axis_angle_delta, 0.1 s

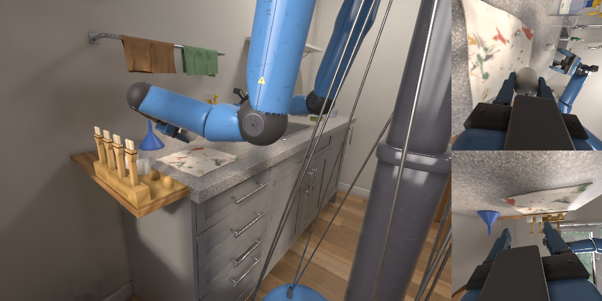R 517 -108 1022, 17 83 -53, -98 13 -12, 70. L 467 133 1033, 21 -79 -58, -1 -59 81, 46. Base. Camera -110 573 1199, 64 -70 -31, -74 -68 1

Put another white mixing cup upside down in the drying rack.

right position: 1.0 -1.6 -0.7; rotation: -0.97 -0.05 -0.22 8.2
left position: -0.3 2.0 -0.4; rotation: 0.99 -0.03 0.16 8.7; gripper: 4.1
base: 0.0 0.0 0.0
